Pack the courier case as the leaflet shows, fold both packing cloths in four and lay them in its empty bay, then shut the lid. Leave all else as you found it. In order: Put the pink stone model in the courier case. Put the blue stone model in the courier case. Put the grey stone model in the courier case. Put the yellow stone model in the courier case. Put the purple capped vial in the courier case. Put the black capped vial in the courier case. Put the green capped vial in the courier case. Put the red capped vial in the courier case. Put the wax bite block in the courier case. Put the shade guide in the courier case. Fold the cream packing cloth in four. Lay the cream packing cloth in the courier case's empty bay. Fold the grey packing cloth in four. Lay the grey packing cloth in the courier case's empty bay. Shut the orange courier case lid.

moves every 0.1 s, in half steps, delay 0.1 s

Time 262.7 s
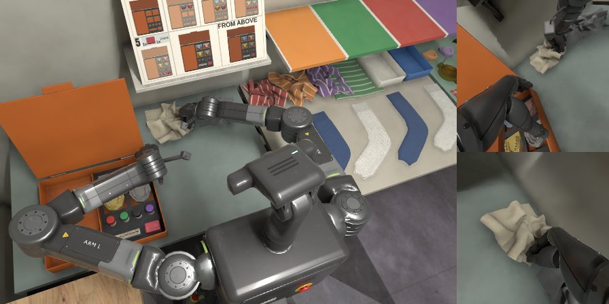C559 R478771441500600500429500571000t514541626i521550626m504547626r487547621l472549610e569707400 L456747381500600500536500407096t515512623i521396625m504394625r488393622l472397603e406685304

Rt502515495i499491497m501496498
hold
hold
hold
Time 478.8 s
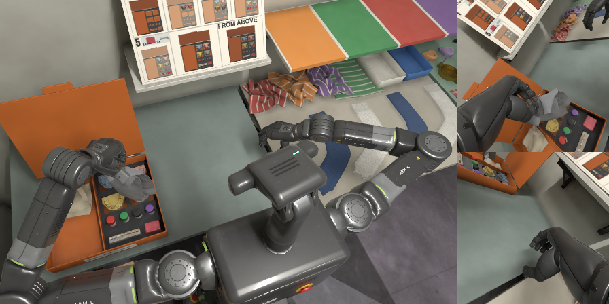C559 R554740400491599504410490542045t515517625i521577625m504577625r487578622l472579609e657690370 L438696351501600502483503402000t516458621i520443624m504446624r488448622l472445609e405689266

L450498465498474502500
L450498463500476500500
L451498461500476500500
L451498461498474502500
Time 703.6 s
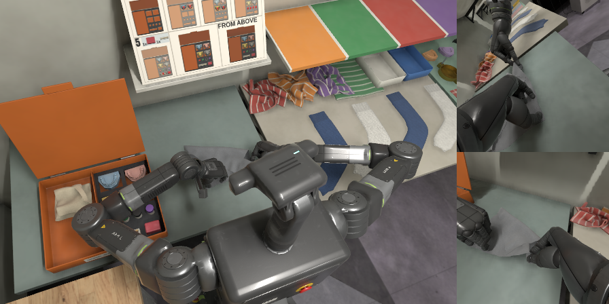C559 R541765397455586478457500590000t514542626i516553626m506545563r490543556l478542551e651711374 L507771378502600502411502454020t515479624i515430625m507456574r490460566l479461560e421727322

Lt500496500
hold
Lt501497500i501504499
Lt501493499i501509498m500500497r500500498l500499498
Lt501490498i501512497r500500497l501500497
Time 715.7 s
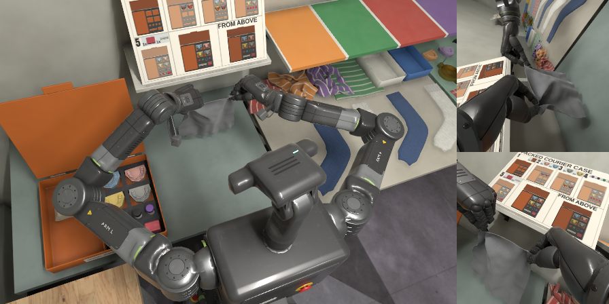C559 R519708429446580526455447571000t514541626i517552626m506545563r490543556l478542551e633699392 L481708414484583553410509458000t515463623i517448625m507455563r490457556l478458551e418699330

hold
hold
hold
hold
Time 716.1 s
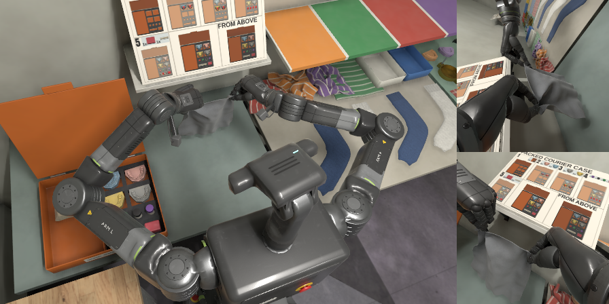C559 R519708429446580526455447571000t514541626i517552626m506545563r490543556l478542551e633699392 L481708415484583553410509458000t515463623i517448625m507455563r490457556l478458551e418699330

hold
hold
hold
hold
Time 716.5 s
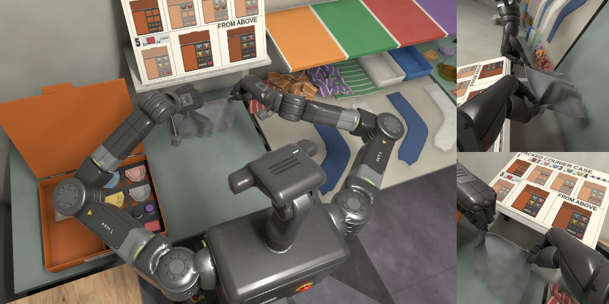C559 R519708429446580526455447571000t514541626i517552626m506545563r490543556l478542551e633699392 L481708414484583553410509458000t515463623i517448625m507455563r490457556l478458551e418699330

hold
hold
hold
hold
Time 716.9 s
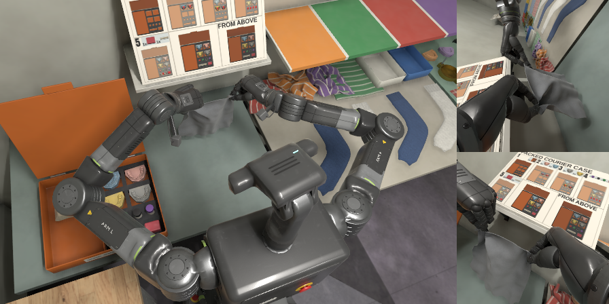C559 R519708429446580526455447571000t514541626i517552626m506545563r490543556l478542551e633699392 L481708415484583553410509458000t515463623i517448625m507455563r490457556l478458551e418699330

hold
hold
hold
hold
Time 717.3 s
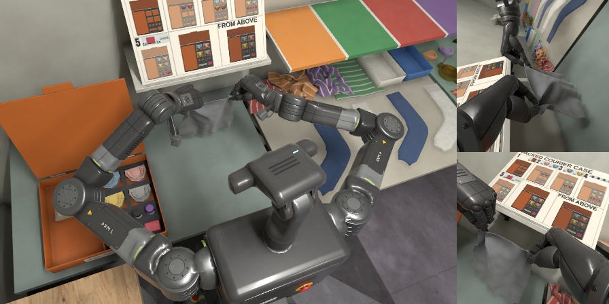C559 R519708429446580526455447571000t514541626i517552626m506545563r490543556l478542551e633699392 L481708414484583553410509458000t515463623i517448625m507455563r490457556l478458551e418699330

hold
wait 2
R500514496 L498514498
R500530496 L498532498
R500538498 L498540498
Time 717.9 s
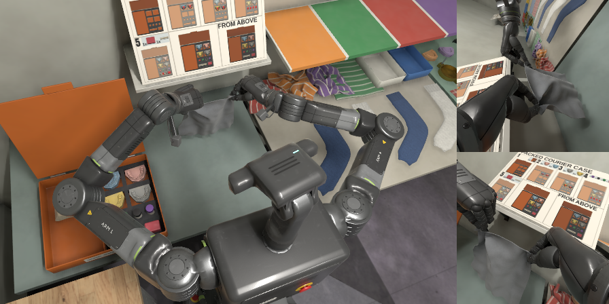C559 R519709429446580526455446571000t514541626i517552626m506545563r490543556l478542551e633700391 L481709415484583553410509458000t515463623i517448625m507455563r490457556l478458551e418699330

R500536498 L498536496
R503534488498500498500 L501534486498500498500
R508530476496498496500 L506532476496500498500
R510528473494496496500 L508530472494500498500
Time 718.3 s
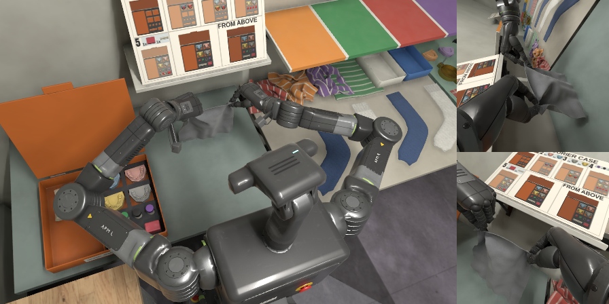C559 R519717428446581525454447572000t514541626i517552626m506545563r490543556l478542551e634704390 L481717414484584552410509458000t515463623i517448625m507455563r490457556l478458551e417704327

R510528473492496495500 L510530473492500497500
R508530472492498495500 L510530475492500497500
R508532472494498496500 L508530474492500497500
R510532475494496496500 L508528474494500498500e495506488
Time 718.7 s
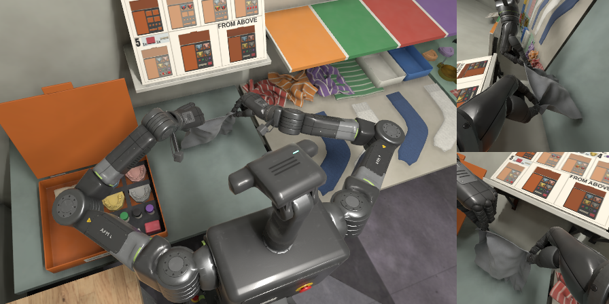C559 R521724422449583520451452573000t514541626i517552626m506545563r490543556l478542551e636705389 L483724408486587548410509457000t515463623i517448625m507455563r490457556l478458551e416707325

R510530475492496495500 L508530472494500498500
R510530475492496495500 L508530472492500497500
R508530474494496496500 L508530474492500497500
R508530474494498496500 L508528474492500497500
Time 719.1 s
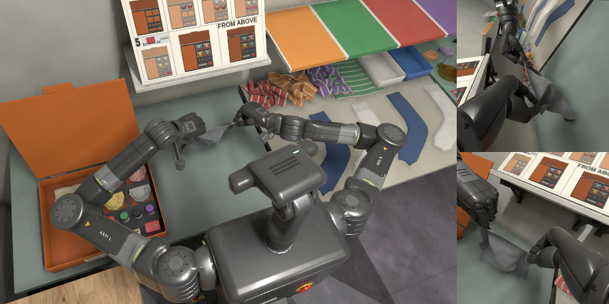C559 R523731417451586515448458574000t514541626i517552626m506545563r490543556l478542551e638707387 L485731403487589543410508457000t515463623i517448625m507455563r490457556l478458551e415709322

R508528474494498496500 L508528474494500498500
R508526474494496498500 L508528474494500498500
R508526474494496496500 L510528473492500497500
R510528475492496493500 L510528473490500497500
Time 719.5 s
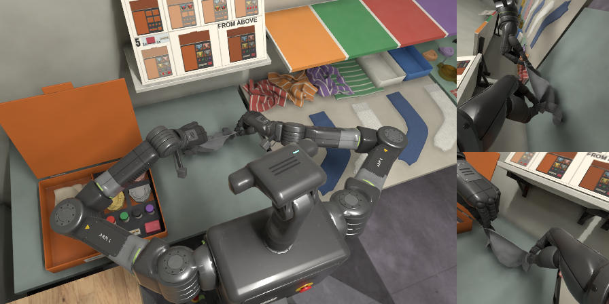C559 R525738412453588510445462575000t514541626i517553626m506545563r490543556l478542551e640708385 L487738398489591539410508456000t515463623i517448625m507455563r490457556l478458551e414712320

R510528473492494493500 L510530471490500497500
R510528471490492493500 L510530471490500495500
R510526469491492491500 L510528471490500495500
R510526471493494491500 L510526471490500497500
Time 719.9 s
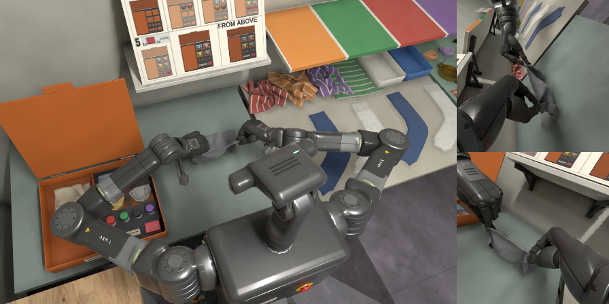C559 R527744406457590503440469574000t514541626i517553626m506545563r490543556l478542551e642709384 L489744392491594533411507456000t515463623i517448625m507455563r490457556l478458551e414715317

R510530471492494493500e506496496 L510526471490500497500
R510532471492492493500 L510528471488500495500
R510528471493492491500 L510528471488500495500
R510528471491492491500 L510526471490500497500
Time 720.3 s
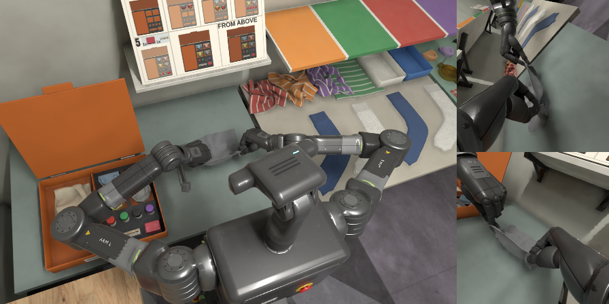C559 R530751400462592496435476573000t514541626i517553626m506545563r490543556l478542551e643708383 L491751385494597525411506455000t515463623i517448625m507455563r490457556l478458551e414717315

R508526470490494493500 L508526470490500497500
R508526470492494493500 L508526470490500495500
R508526472493494491500 L508526472490500495500
R505514484 L505516482
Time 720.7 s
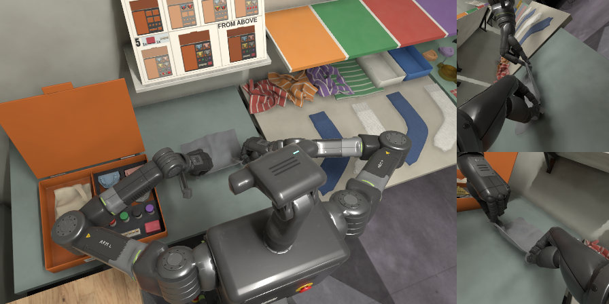C559 R532757394467594488431485570000t514541626i517553626m506545563r490543556l478542551e643709382 L493757379497598518411505455000t515463623i517448625m507455563r490457556l478458551e413720313

R500504494498498498500 L502504494498500500500
R500498498500498500500
L500498500
hold
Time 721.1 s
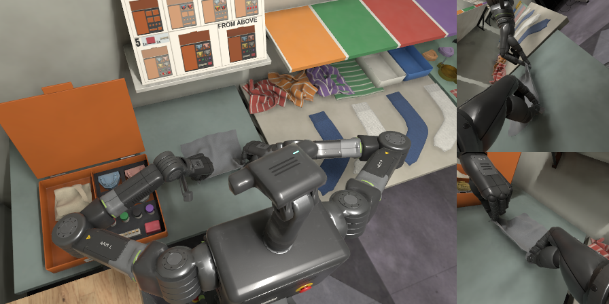C559 R532759391470594485429488569000t514541626i517553626m506545563r490543556l478542551e643710382 L494759377497599515411505454000t515463623i517448625m507455563r490457556l478458551e414721312

R500500498 L500500496
R503508490498498498500 L503508490496500498500
R505516482494496496500 L505518482492500497500
R505520478492494495500 L505522480492500497500
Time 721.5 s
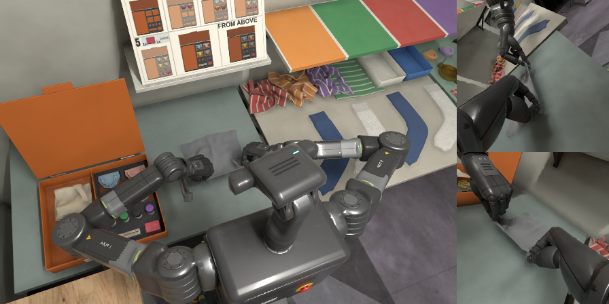C559 R533760390471594484428489569000t514542626i517553626m506545563r490543556l478542551e643710382 L495761376498599513411504454000t515463623i517448625m507455563r490457556l478458551e414721312

R507520478492494495500 L507520478492500497500
R508520476494494494500 L507520478492500497500
R506520476494494494500 L507522478490500497500e500502496
R505520478492494495500 L507522480490500495500
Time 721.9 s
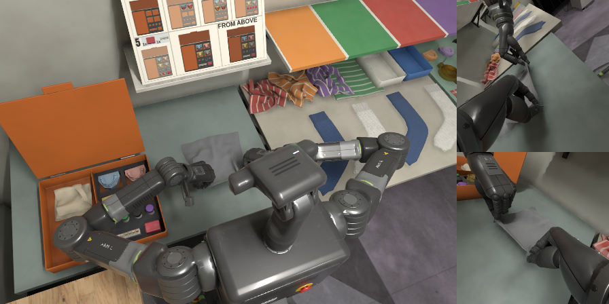C559 R535765385475594478425496566000t514542626i517553626m506545563r490543556l478542551e643710382 L496765371500600507411503454000t515463623i517448625m507455563r490457556l478458551e414723310

R505518480492494495500 L507520482492500495500
R505514482 L505516482
R505508488 L503510486498500500500
R505506490 L503508488
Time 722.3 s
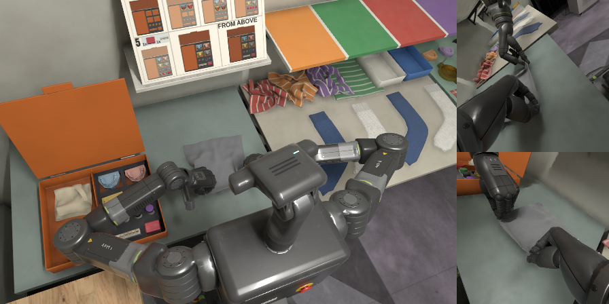C559 R536769382479594473423500563000t514542626i517553626m506545563r490543556l478542551e643711382 L498770367502600502411503454000t515463623i517448624m507455563r490457556l478458551e414724309

R505504492 L505508490
R502502494
hold
hold
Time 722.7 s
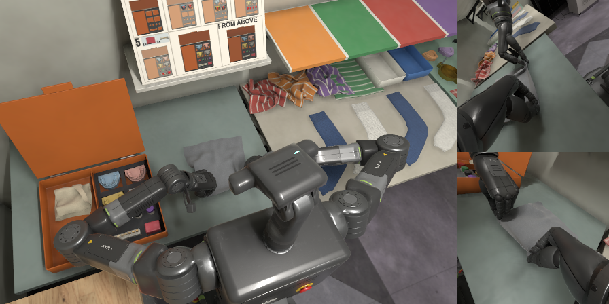C559 R537770380478594473423500563000t514542626i517553626m506545563r490543556l478542551e644712381 L498771366502600502411503454000t515463623i517449624m507455563r490457556l478458551e414725308

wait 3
L498500500
hold
hold
L500498500
hold
Ri503484494
Rt502509497i501492497m500500502r500499502l500499501 L494502498t501498499i500500499m500500502r500501502l500501501
Rt501491500i498509500m500499507r500498506l501499503 L490504495t500511501i498485501m500501507r500502507l501501503
Rt500479499i496521500m500499507r500499506l501498507 L486502495t500520501i498474501m500501506r500502506l501502507
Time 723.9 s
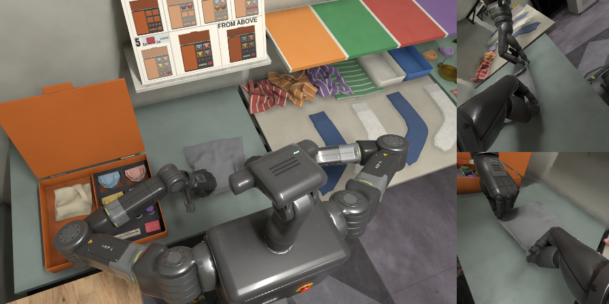C559 R537770380479594473423500563000t515542626i519553626m506545563r490543556l478542551e644712381 L498771366502600502411503454000t515463623i517449624m507455563r490458556l478458551e414725308

Rt501477499i498522499m500500506r500498508l500499505 L484500493t500521501i498473501m499501508l500502505
Rm500501504l500499503 L484500493i499477500r500500502l500501503
Rt500493499i500506499m500500502l500500502 L486502493t500508500i500486499m500500504r500500502l500500502
Rm500499503 L486500495t500506500i500492499m500500502r500500502
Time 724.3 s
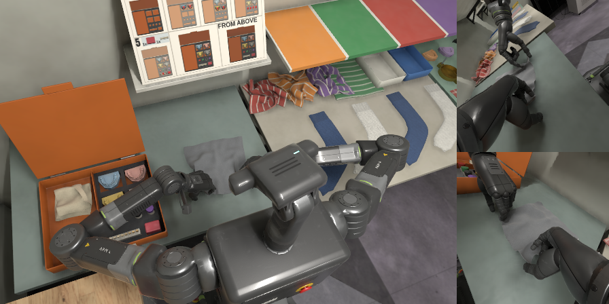C559 R537770380479594473423500563023t515521625i515574626m506544571r490540564l478540557e644712381 L495771365502600502411503454028t515482624i515421625m506457572r490460562l478461557e412724305

Ri500499500r500500501 L486500493i500502500r500500502
Rl500500501 Li500506501r500500502l500500502
Li500507501r500500502
hold
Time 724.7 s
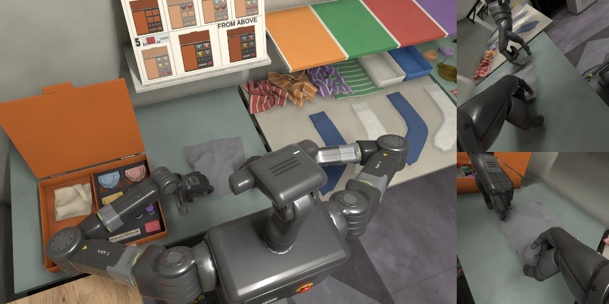C559 R537770380479594473423500563025t515519624i515575625m507543574r490540566l478540558e644712381 L493771364502600502411503454034t515486624i515418625m506457574r490460565l478461558e411723303

Rl501500501 Ll501500500
Lt500501500i500501500
Li500501500
L498500500t500500501
R500490500 L498488500t500499500
R502484500 L498476500i500501500
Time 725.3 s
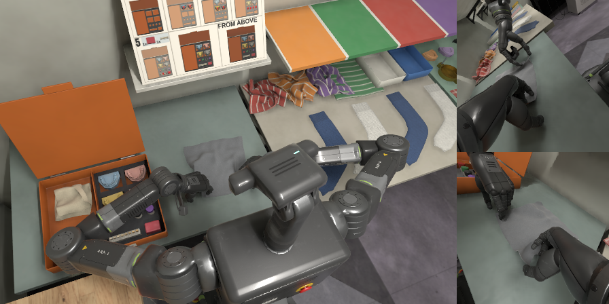C559 R537770380479594473423500563025t515519624i515574625m507543574r490540566l479540559e644712381 L493771364502600502411503454032t515487625i515422625m506457574r490460566l479461559e411723303

R504480502 L500468500
R506480500 L500468500t500499500
R506478500 L500468502500496500500
R504478500 L498470504500492500500
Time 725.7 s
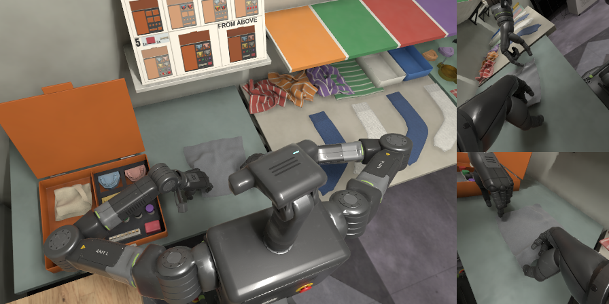C559 R538766381478594473423500564025t515519624i515574625m507543574r490540566l479540559e645710381 L492765364502600502411503454031t515485624i515422625m506457574r490460566l479461559e411721303

R504480500 L491476509500482500500
R504480502 L485480515500472500500
R499478510502504498500 L483484519500466500500
R497480520506508496500 L485484521500466500500
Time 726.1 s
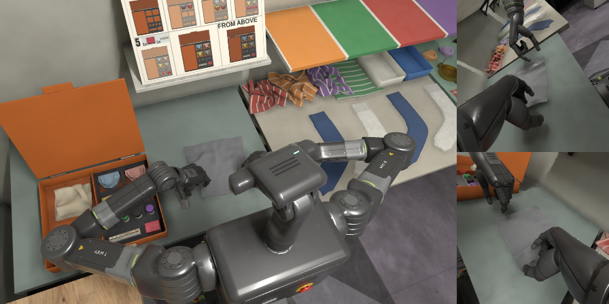C559 R538762382479594474423500564025t515519624i515574625m507543574r490540566l479540559e646708380 L490760367502600502420503440030t515485624i515422625m506457574r490460566l479461559e410719303

R494482526506508494500 L485484521502466500500
R494482528509508493500 L485484521502466500500
R494480530509510493500 L483484519500466500500
R494480530508510495500 L485484517500466500500
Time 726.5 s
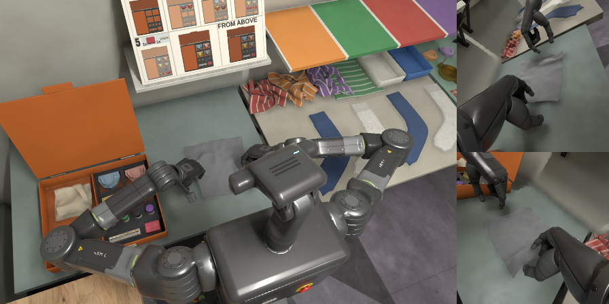C559 R537758387481596480427500568025t515519624i515574625m507543574r490540566l479540559e644707382 L487757371501600503438503422030t515485624i515422625m506457574r490460566l479461559e410719303

R494480528506510494500 L485482519500466500500
R496480526506510494500e483490515 L485482519500466500500
R496482528508510495500e481484517 L483482519500464500500
R494484528509510493500e481490517 L483484519502464500500e503496516
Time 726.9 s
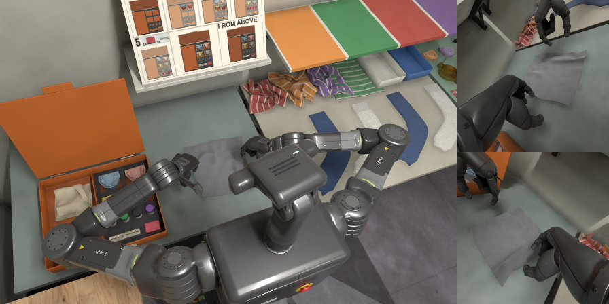C559 R536754394484598486433499574025t515519624i515574625m507543574r490540566l479540559e640705386 L483754376501600503459503409030t515485624i515422625m506457574r490460566l479461559e410719305

R496482528509510493500 L483484519502466502500
R496482528508508495500 L485486517500468502500
R497488518504506496500 L491490511500480500500
hold
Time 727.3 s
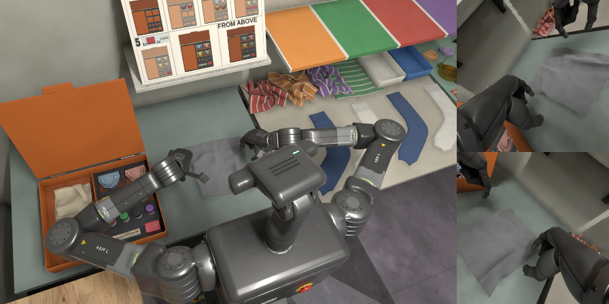C559 R536751400488599493437498578025t515519624i515574625m507543574r490540566l479540559e636703389 L480751380500600503483503402030t515485624i515422625m506457574r490460566l479461559e411719308

hold
hold
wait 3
L500498496
hold
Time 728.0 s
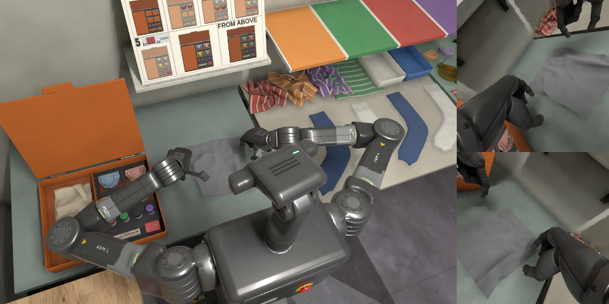C559 R535751400488599493438498578025t515519624i515574625m507543574r490540566l479540559e636703389 L480751380500600504483504401030t515485624i515422625m506457574r490460566l479461559e412719309

hold
hold
R500514500500510502500
R500528504500520504500
R498534504498524504500
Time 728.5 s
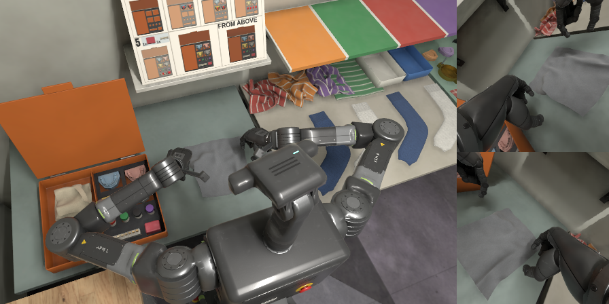C559 R535752401487599493440498580025t515519624i515574625m507543574r490540566l479540559e635704389 L480751380500600504483504401030t515485624i515422625m506457574r490460566l479461559e412719309

R498532506498524504500
R498532506498524504500
R496532504500524504500
R498532504500524504500
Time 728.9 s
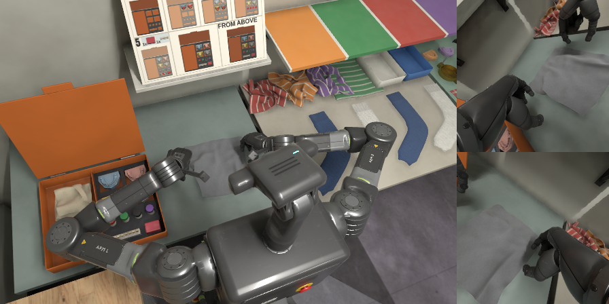C559 R535759402483598494455498589025t515519624i515574625m507543574r490540566l479540559e633709390 L480751380500600504483503401030t515485624i515422625m506457574r490460566l479461559e412719309

R498532504498524504500
R500524502
R500516498500506502500
R500510498
